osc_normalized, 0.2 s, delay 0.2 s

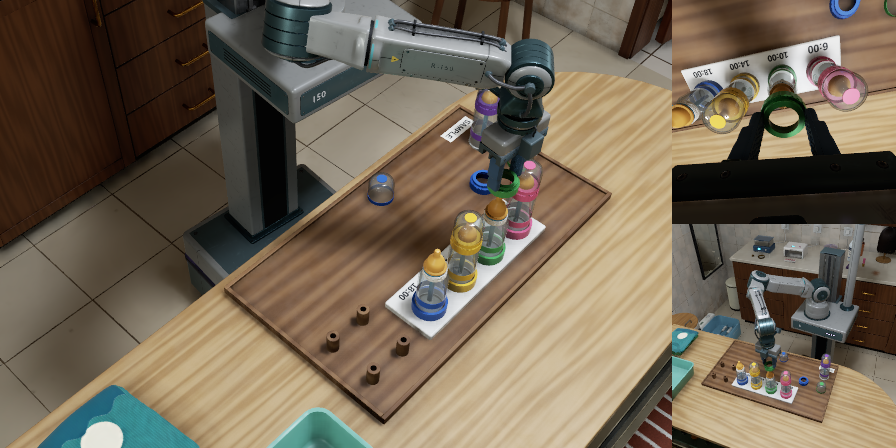R 608 -29 227, 0 1 -100, 1 100 1, 43. Base. Camera 1182 -906 1260, -49 43 -76, 65 76 1

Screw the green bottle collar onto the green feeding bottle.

[-0.001, 0.001, -0.089, -0.002, 0.003, 0.006, 0.40, 0.000, 0.000, 0.000]
